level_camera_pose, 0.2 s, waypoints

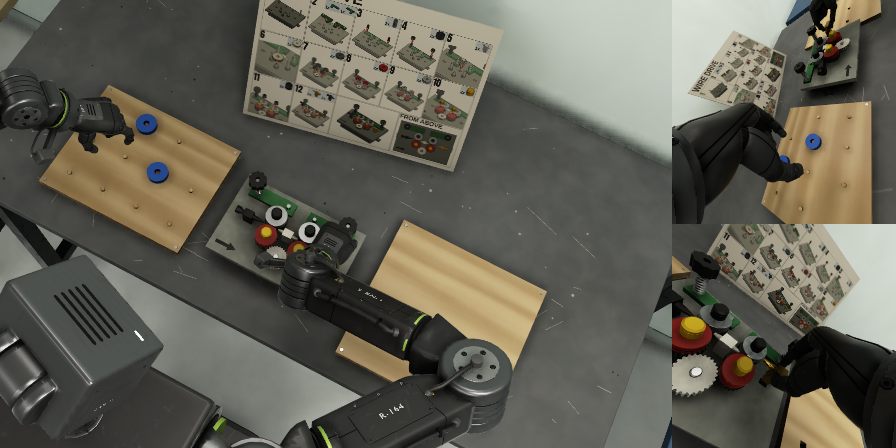R 88 1314 455, 6 99 8, 46 -10 88, 3, tips 13 29 104, 13 50 105, 5 38 53, -9 36 47, -19 36 43. L -279 1249 611, 0 100 0, -95 0 -31, 28, tips 12 -12 104, 12 -67 105, 5 -37 62, -8 -34 55, -18 -33 50. Base. Camera 1396, 7 93 36, 100 -8 0
R522828364506599508546490588003t500500500i500500500m500500500r500500500l500500500 L430812403500600500405500469028t500500500i500500500m500500500r500500500l500500500 B500500500

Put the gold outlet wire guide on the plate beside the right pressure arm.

R522829364508599508546489588000t501514495i502488495r500499501 Lr500500499l501500499
